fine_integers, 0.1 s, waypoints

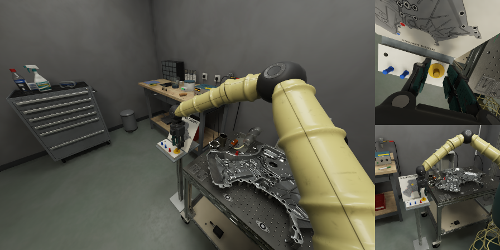R 776 128 76, 0 0 -100, -66 -75 0, 40. Base. Camera 140 8 616, 85 8 -52, 9 -100 0
77551,12779,7630,-29426,10998,29,3957,0,0,0

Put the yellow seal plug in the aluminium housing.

77463,12706,6591,-29410,11018,27,3957,-30,1,-3
